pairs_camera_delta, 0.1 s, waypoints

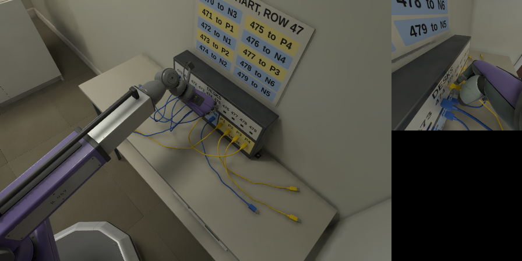R 68 -98 934, 37 10 92, 74 57 -36, 0, tips 14 41 120, 15 64 123, 7 33 70, -8 29 64, -17 31 56. Base. Camera 873, 5 -56 -82

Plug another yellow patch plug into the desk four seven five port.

position x=+3 y=-6 z=+6 rotation rx=+0.5 ry=-0.1 rz=-0.2 grip=+1 thumb thumb_x=+6 thumb_y=+29 thumb_z=-16 index index_x=+6 index_y=-35 index_z=-14 middle middle_x=+0 middle_y=+0 middle_z=+0 ring ring_x=+0 ring_y=+0 ring_z=-1 little little_x=+1 little_y=+0 little_z=+1 | base forward=+0 left=-1 turn_left=+0.0
